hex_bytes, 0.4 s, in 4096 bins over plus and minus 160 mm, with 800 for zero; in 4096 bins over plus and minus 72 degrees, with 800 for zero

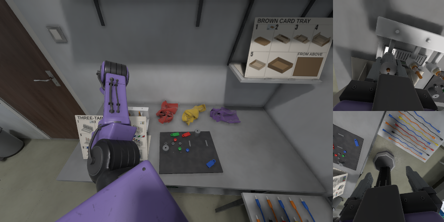R 371 289 -5, 0 100 0, 60 0 -80, 94. L -357 638 607, 0 100 1, 100 0 3, 40. Base. Head 53 45. Camera 782, 0 71 70, 100 0 0

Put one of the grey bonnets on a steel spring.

8008008008008008000007FF8038047FA7FFD39A9C800800800800800
